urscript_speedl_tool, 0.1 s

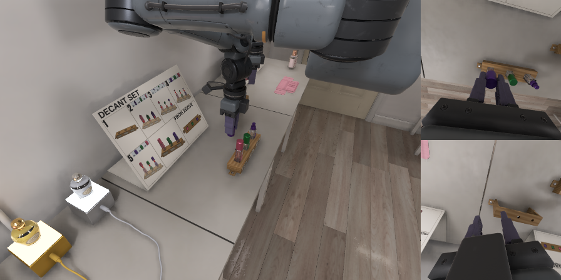R 194 483 1032, 0 100 0, -4 0 -100, 42. L 73 472 633, -1 100 0, 46 0 89, 24. Camera 1440, 0 64 77, 100 0 0

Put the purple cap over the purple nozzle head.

speedl(in_tool([0.000, 0.000, 0.000, 0.00, 0.00, 0.00]), a=5) # right
rq_move(140) # right
speedl(in_tool([-0.038, 0.186, -0.009, 0.00, 0.00, 0.00]), a=5) # left
rq_move(206) # left
